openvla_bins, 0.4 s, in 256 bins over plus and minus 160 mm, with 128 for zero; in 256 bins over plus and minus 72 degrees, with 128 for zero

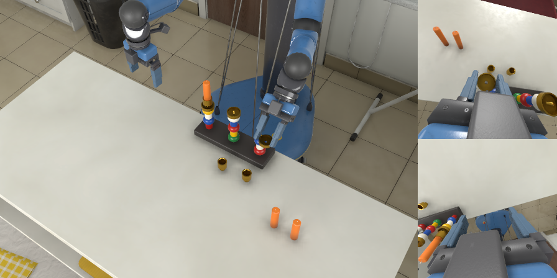R -193 -197 1463, 4 62 78, -74 -50 44, 94. L 162 0 1370, -37 91 20, -82 -42 38, 42. Camera 1217, -4 -62 -78

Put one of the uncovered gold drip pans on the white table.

128 128 128 128 128 128 255 130 180 104 128 128 128 105
